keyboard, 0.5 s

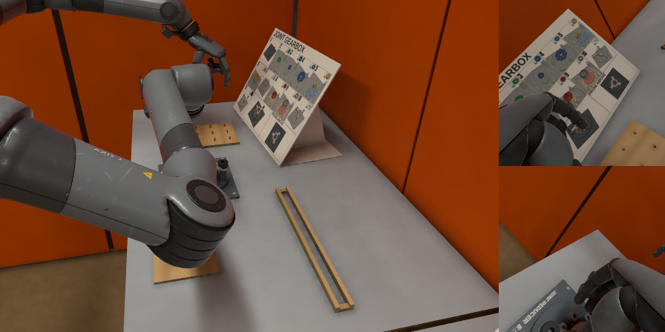R -166 457 826, 1 100 1, -42 -1 91, 35, tips 17 21 123, 26 72 125, 6 72 124, -13 40 67. L -108 395 1133, 0 100 0, -100 0 8, 45, tips 16 -4 124, 27 -88 125, 6 -44 75, -13 -41 67. Base. Camera 559, 0 52 85, 100 0 0

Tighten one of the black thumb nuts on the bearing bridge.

R> a7 f19 s24 q13 L> x1
